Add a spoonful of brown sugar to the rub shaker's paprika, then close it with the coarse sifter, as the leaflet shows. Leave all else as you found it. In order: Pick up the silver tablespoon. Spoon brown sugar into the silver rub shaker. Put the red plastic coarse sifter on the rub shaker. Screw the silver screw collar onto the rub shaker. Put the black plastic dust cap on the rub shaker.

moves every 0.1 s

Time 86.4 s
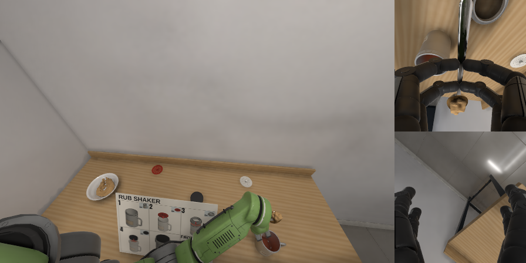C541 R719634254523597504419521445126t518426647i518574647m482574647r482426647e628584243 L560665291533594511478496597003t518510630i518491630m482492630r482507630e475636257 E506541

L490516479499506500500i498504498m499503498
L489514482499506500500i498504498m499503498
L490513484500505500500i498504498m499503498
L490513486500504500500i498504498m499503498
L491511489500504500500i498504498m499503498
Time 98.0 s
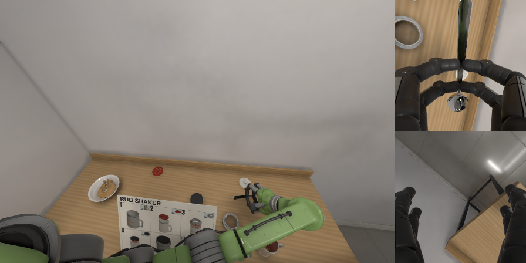C541 R719634254523597504419521445126t518426647i518574647m482574647r482426647e627585243 L558658317472579555493441581002t518509630i518492630m482492630r482506630e503617263 E506541

L496500510493484491500i498504498m498503498
L496500510493484492500i498503498m498503498
L495500510494483492500i498503498m498503498
L495501510495483491500i498503498m498503498
L494501510496483490500i498504498m498503498
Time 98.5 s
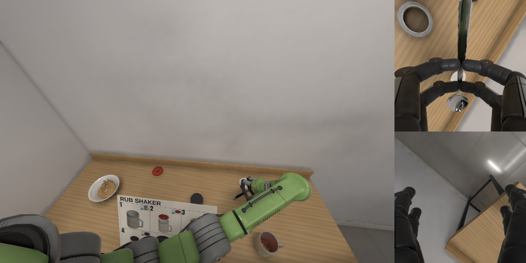C541 R719634254523597504419521445126t518426647i518574647m482574647r482426647e627585243 L557659323471589535458456579002t518509630i518492630m482492630r482506630e505614271 E506541

L493501510496483491500i498504498m498503498
L493500510496483491500i498504498m498503498
L493501510497483491500i498503498m498503498
L493501511498483491500i498503498m498503498
L493501511498483491500i498503498m498503498
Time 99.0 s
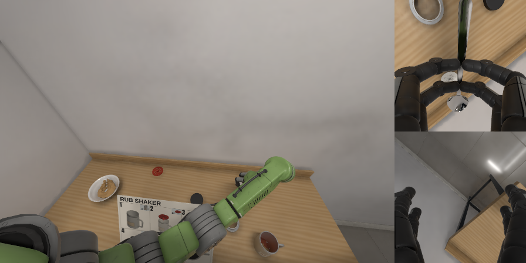C541 R719634254523597504419521445126t518426647i518574647m482574647r482426647e628585243 L555660328477595522432468566002t518509630i518492630m482492630r482506630e503615277 E506541

L492502511499482491500i498504498m498503498
L491503511500482492500i498504498m498503498
L491503512500482492500i498504499m498503498
L490503512501482492500i498504499m498503498
L489504513501482493500i498503498m498503498
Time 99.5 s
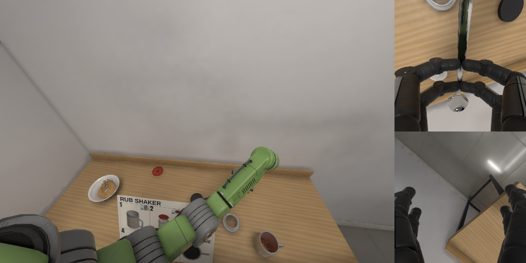C541 R719634254523597504419521445126t518426647i518574647m482574647r482426647e628584243 L552661335486598515409481538001t518509630i518492630m482492630r482506630e499618282 E506541

L488505513502482493500i498503498m498503498
L487505513502482493500i498503498m498503498
L486506513502481494500i498503498m498503498
L485506513503481495500i498503498m498503498
L486506514503481496500i498503498m498503498
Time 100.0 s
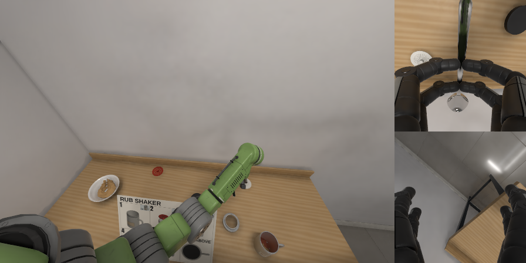C541 R719634253523597504419521445126t518426647i518574647m482574647r482426647e628584243 L547664342492599514401490509001t518509630i518492630m482492630r482506630e494623285 E506541

L485507514503481496500i498504498m498503498
L485508514503481497500i498504498m498503498
L485510512503481498500i498504498m498503498
L486510512503481498500i498504498m498503498
L485511513502481498500i498504498m498503498
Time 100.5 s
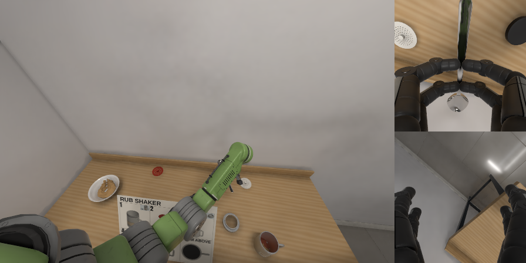C541 R719634253523597504419521445126t518426647i518574647m482574647r482426647e628584243 L540669350492598516403496474001t518509630i518492630m482492630r482506630e490626287 E506541

L485511513502481499500i498504498m498503498
L485512512502480499500i498504498m498503498
L486514511501480499500i498504498m498503498
L486515510501481499500i498504498m498503498
L485517509501481500500i498504498m498503498
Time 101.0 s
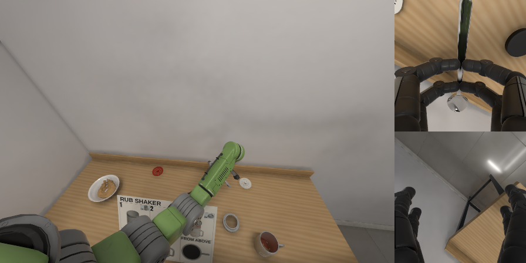C541 R719634253523597504419521445126t518426647i518574647m482574647r482426647e628584243 L532677357488598514420498440001t518509630i518492630m482492630r482506630e488626290 E506541

L486518509500480500500i498504498m498503498
L486520509500480500500i498504498m498503498
L486521509500481500500i498504498m498503498
L486525507500482500500i498504498m498503498
L487528507500484499500i498504498m498503498
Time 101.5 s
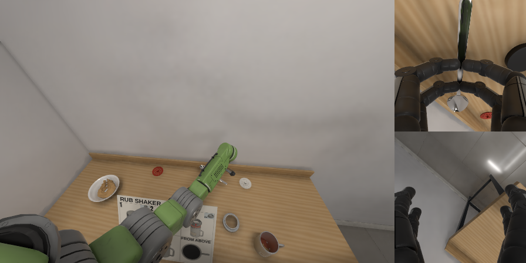C541 R719634253523597504419521445126t518426647i518574647m482574647r482426647e628584243 L526689363483598508446497416001t518509630i518492630m482492630r482506630e488624295 E506541

L489529505501487499500i498504498m498503498
L492524502501491500500i498504498m498503498
L494518500501495500500i498504498m498503498
L496511500501497499500i498504498m498503498
L497505500i498504498m498503498
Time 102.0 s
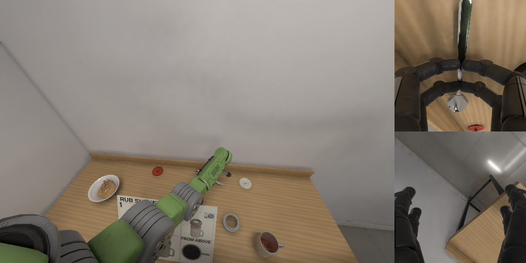C541 R719634253523597504419521445126t518426647i518574647m482574647r482426647e628584242 L522700365482598506459498409001t518509630i518492630m482492630r482506630e488621298 E506541

Li498504498m498503498
L499500499500500500500i498504498m498503498
Li498504498m498503498
Li498504498m498503498
Li498504498m498503498
